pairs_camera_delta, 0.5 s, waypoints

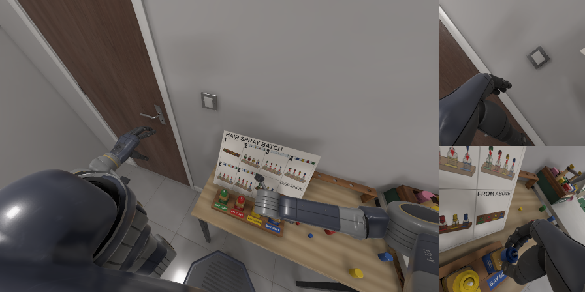R 243 275 596, 0 68 73, 97 -16 15, 22, tips 15 28 124, 24 65 125, 6 66 125, -10 42 56, -22 42 51. L -286 -4 597, 27 -1 96, -27 96 9, 96, tips 15 12 123, 21 -106 124, 4 -106 125, -13 -107 122, -28 -104 102. Base. Camera 733, 0 -67 -74

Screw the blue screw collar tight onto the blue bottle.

R: position x=+0 y=-1 z=+1 rotation rx=+0.3 ry=-20.7 rz=-22.9 grip=+9 thumb thumb_x=+0 thumb_y=-5 thumb_z=+0 index index_x=+0 index_y=+5 index_z=+0 middle middle_x=+0 middle_y=+5 middle_z=+0 ring ring_x=+0 ring_y=+0 ring_z=+0 little little_x=+0 little_y=+0 little_z=+0 | L: position x=+0 y=+0 z=+0 | base forward=+0 left=+0 turn_left=+0.0
